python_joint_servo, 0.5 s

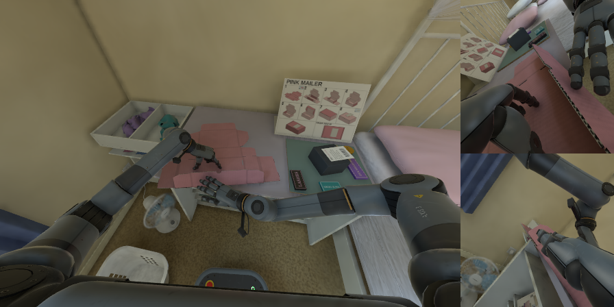R joints 56 48 -105 106 -53 -24 119, 407 71 749, 23 37 -90, 46 78 43, 28, tips 58 103 74, 33 143 96, 6 153 101, -22 144 98. L joints 29 38 -30 93 75 -71 -47, 568 132 773, 1 -3 -100, -21 98 -4, 74, tips 17 18 118, 29 -102 124, 6 -44 75, -13 -40 66. Torso joints 608. Base. Head 3 48. Camera 125 3 1362, 67 4 -74, 5 -100 0
right.servo_j([0.972, 0.842, -1.825, 1.853, -0.921, -0.425, 2.068])
right.gripper.move(0.028)
right.move_thumb(0.058, 0.103, 0.074)
right.move_index(0.033, 0.143, 0.096)
right.move_middle(0.006, 0.153, 0.101)
right.move_ring(-0.022, 0.144, 0.098)
left.servo_j([0.503, 0.660, -0.524, 1.618, 1.309, -1.232, -0.820])
left.gripper.move(0.074)
left.move_thumb(0.017, 0.018, 0.118)
left.move_index(0.029, -0.102, 0.124)
left.move_middle(0.006, -0.044, 0.075)
left.move_ring(-0.013, -0.040, 0.066)
torso.move(0.608)
base.move(0.000, 0.000, 0.000)
head.move(0.052, 0.839)

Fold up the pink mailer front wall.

right.servo_j([0.971, 0.831, -1.816, 1.823, -0.912, -0.401, 2.080])
right.move_thumb(0.059, 0.103, 0.074)
right.move_index(0.034, 0.143, 0.097)
right.move_middle(0.006, 0.153, 0.102)
right.move_ring(-0.022, 0.142, 0.099)
left.servo_j([0.508, 0.654, -0.550, 1.595, 1.281, -1.232, -0.818])
left.gripper.move(0.059)
left.move_thumb(0.017, 0.017, 0.119)
left.move_index(0.028, -0.090, 0.127)
left.move_ring(-0.013, -0.040, 0.067)
head.move(0.055, 0.838)
